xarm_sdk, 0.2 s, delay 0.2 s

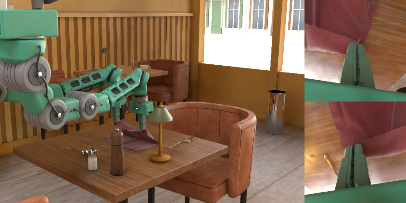R 626 -126 823, 8 -1 -100, 0 100 -1, 2. L 627 53 825, 8 0 -100, -1 100 -1, 2. Base. Camera -609 -1350 1351, 71 67 -22, 69 -73 0
right.set_servo_cartesian([626.4, -126.0, 822.6, -179.6, 4.6, 180.0])
right.set_gripper_position(18)
left.set_servo_cartesian([626.9, 52.7, 824.5, -179.7, 4.6, -179.7])
left.set_gripper_position(15)
base.move(0.0, 0.0, 0.0)

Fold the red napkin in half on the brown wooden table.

right.set_servo_cartesian([573.3, -125.9, 785.2, -179.7, 0.0, 179.8])
right.set_gripper_position(43)
left.set_servo_cartesian([573.6, 52.6, 786.4, -179.8, 0.2, -179.6])
left.set_gripper_position(34)
base.move(-0.1, 0.0, 0.0)
